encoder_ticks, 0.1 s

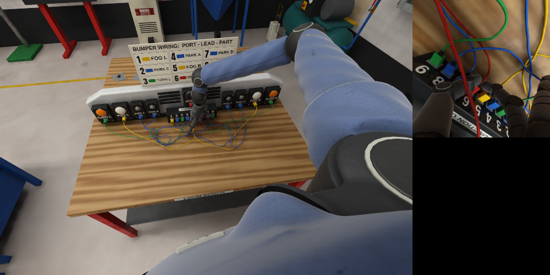R joints 80 47 -112 89 -54 -18 22, 814 -400 899, 21 -8 -97, -30 94 -15, 57, tips 0 -11 176, 15 125 157, -15 12 178. Torso joints 944. Base. Head -30 53. Camera 122 -46 1752, 52 -30 -80, -51 -86 0
2960,2585,771,3064,1430,1841,2296,57,0,-11,176,15,125,157,-15,12,178,944,0,0,2048,1701,2646

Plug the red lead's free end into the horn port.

2961,2583,772,3054,1430,1846,2290,61,0,-16,178,15,126,156,-15,12,178,944,0,0,2048,1702,2646
